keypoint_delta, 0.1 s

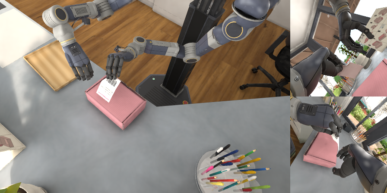R -190 636 488, 5 100 -5, 61 -7 -79, 41, tips 15 19 124, 21 75 125, 4 76 125, -13 74 122, -28 75 109. L -80 607 450, -23 40 -89, 52 82 24, 0, tips 15 -39 124, 21 -50 125, 4 -50 125, -12 -47 121, -27 -49 109. Base. Camera 1554, 10 86 51, 99 -11 0

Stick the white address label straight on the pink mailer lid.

R502504486501498496496501512t500507499i500496500m500497500r500500500l500499500 L500508498t501496499i500503499m500500500r500500500l500500500 B500500500
